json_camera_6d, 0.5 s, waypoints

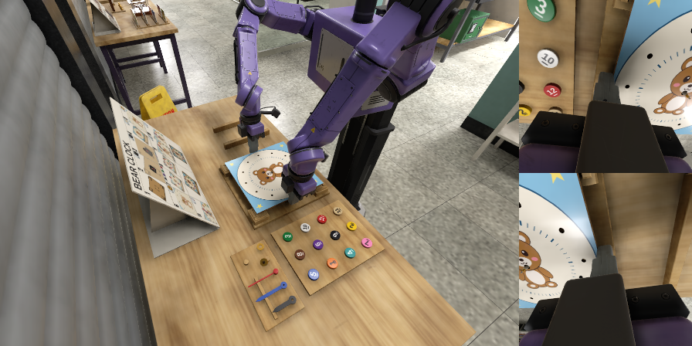R -21 -84 903, 5 74 67, -47 -57 67, 0. L 103 79 746, -3 63 78, -48 -69 54, 0. Base. Camera 646, -2 -69 -73
{"right": {"position": [-0.021, -0.084, 0.903], "rotation": [-0.881, 0.352, -0.316, -0.470, -0.575, 0.670], "gripper": 0.000}, "left": {"position": [0.103, 0.079, 0.746], "rotation": [-0.878, 0.358, -0.318, -0.478, -0.690, 0.543], "gripper": 0.000}, "base": [0.000, 0.000, 0.000]}

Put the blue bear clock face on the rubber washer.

{"right": {"position": [-0.017, -0.076, 0.907], "rotation": [-0.881, 0.351, -0.318, -0.469, -0.560, 0.683], "gripper": 0.000}, "left": {"position": [0.102, 0.083, 0.755], "rotation": [-0.878, 0.357, -0.321, -0.478, -0.698, 0.533], "gripper": 0.000}, "base": [0.000, 0.000, 0.000]}
